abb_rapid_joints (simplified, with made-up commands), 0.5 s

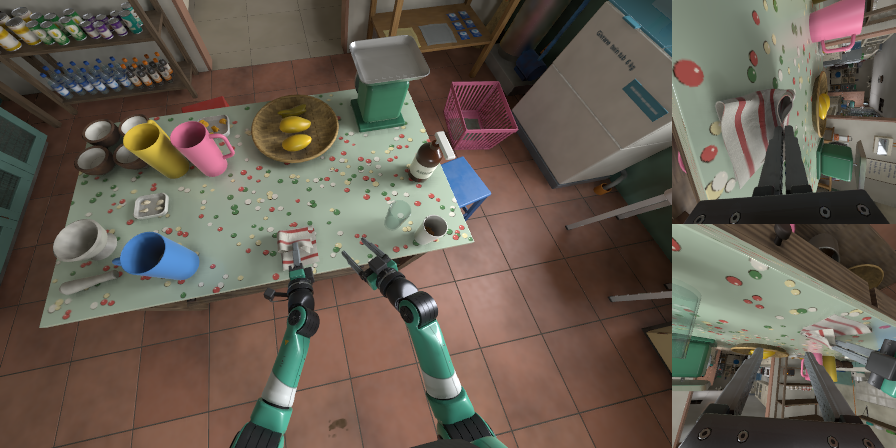R joints -4 -8 109 22 -47 -26, 413 -100 886, 77 34 -54, -40 92 0, 60. L joints -28 4 77 -55 -33 -26, 465 78 831, 89 3 -45, 45 1 90, 3. Torso joints 314. Base. Camera 255 -11 1525, 36 -7 -93, -19 -98 0
T_ROB_R: MoveAbsJ [-4.4,-8.4,109.2,22.4,-47.0,-26.4], v10, fine, tool0;
T_ROB_R: g_MoveTo 59.9;
T_ROB_L: MoveAbsJ [-27.6,3.6,77.2,-54.6,-32.9,-26.3], v10, fine, tool0;
T_ROB_L: g_MoveTo 2.7;
Set_torso [314.1];
Set_base [0.0,0.0,0.0];

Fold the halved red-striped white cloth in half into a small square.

T_ROB_R: MoveAbsJ [-4.4,-8.5,109.2,22.4,-47.0,-26.4], v10, fine, tool0;
T_ROB_L: MoveAbsJ [-34.1,-0.4,69.9,-89.2,-35.0,11.2], v300, fine, tool0;
T_ROB_L: g_MoveTo 0.0;
